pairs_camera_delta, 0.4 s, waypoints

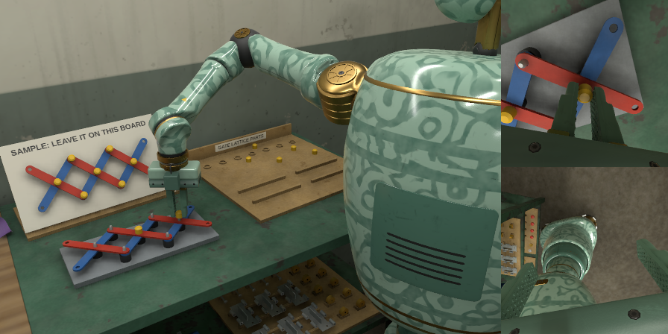R 712 -135 940, 3 91 42, 82 22 -53, 110. L -168 103 1122, 3 91 42, 100 0 -6, 15. Base. Camera 628, -3 -91 -42

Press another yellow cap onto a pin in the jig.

R: position x=+0 y=+0 z=+0 | L: position x=+0 y=+7 z=+3 grip=-15 | base forward=+0 left=+0 turn_left=+0.0
